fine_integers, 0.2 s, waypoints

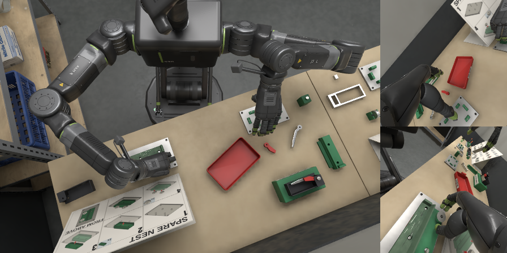R 484 -67 57, -1 -1 -100, -35 94 -1, 42, tips 15 18 124, 24 76 125, 6 75 126, -10 40 66, -21 39 59. L 340 254 203, 0 0 -100, -100 -2 0, 96, tips 15 12 123, 21 -106 124, 4 -106 125, -13 -107 122, -28 -104 102. Base. Camera 574 45 1009, -23 0 -97, -1 100 0
48359,-6688,5729,5541,-30852,118,4205,1532,1845,12429,2384,7554,12511,609,7546,12554,-999,4031,6626,-2129,3950,5947,34026,25369,20338,22409,-22013,16,9600,1502,1197,12309,2111,-10566,12423,400,-10620,12530,-1255,-10690,12154,-2816,-10437,10222,0,0,0

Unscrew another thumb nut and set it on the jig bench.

48353,-6624,5729,-1408,-31390,-11,4212,1539,1854,12431,2384,7532,12508,607,7620,12551,-1000,4033,6630,-2112,3950,5958,34024,25389,20357,22414,-22013,21,9600,1501,1196,12309,2111,-10564,12424,400,-10617,12531,-1256,-10692,12153,-2815,-10435,10223,-10,11,-1
